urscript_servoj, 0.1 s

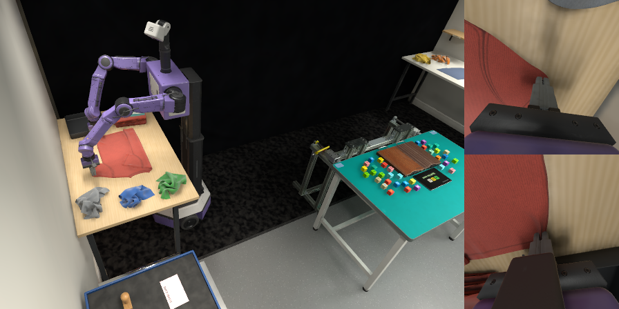R joints 101 18 29 85 -54 -42 -31, 509 -187 815, 0 0 -100, 100 0 0, 4. L joints 96 -10 -2 55 16 -47 -71, 595 166 816, 0 0 -100, 100 0 0, 2. Torso joints 841. Base. Camera 563 1729 2219, -39 -65 -65, -89 46 8
servoj([1.7605, 0.3127, 0.5092, 1.4812, -0.9430, -0.7303, -0.5426]) # right
rq_move(245) # right
servoj([1.6713, -0.1755, -0.0285, 0.9598, 0.2853, -0.8274, -1.2396]) # left
rq_move(250) # left
set_torso([0.841])
set_base([0.000, 0.000, 0.0000])

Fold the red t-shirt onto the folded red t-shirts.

servoj([1.7582, 0.3138, 0.5094, 1.4813, -0.9423, -0.7295, -0.5441]) # right
rq_move(248) # right
servoj([1.6788, -0.1761, -0.0273, 0.9682, 0.2857, -0.8269, -1.2393]) # left
rq_move(255) # left
set_base([0.000, 0.000, -0.0006])
